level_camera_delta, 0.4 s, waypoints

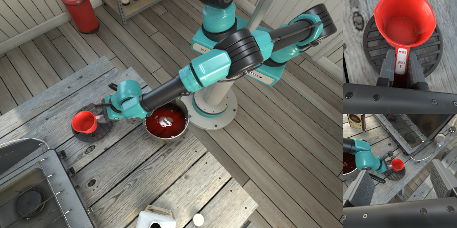R -208 288 468, -19 42 -89, -89 -45 -2, 94. L -262 688 250, -71 66 -24, -32 0 95, 19. Camera 755, 4 93 36, 100 -4 0

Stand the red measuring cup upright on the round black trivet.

L500503500500500500481
